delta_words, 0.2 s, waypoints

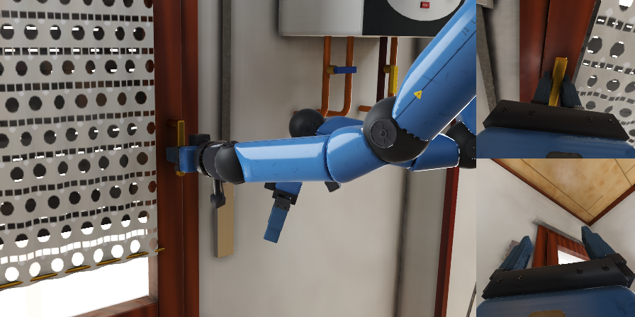R 79 381 1140, -28 96 4, -14 1 -99, 94. L -127 237 1197, -55 9 83, -83 0 -56, 22. Camera 1324, 0 20 98, 100 -1 0

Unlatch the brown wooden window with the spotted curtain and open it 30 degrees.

R near 1 L left 10 up 1 near 7 tipnear 7 tipleft 9 close 22
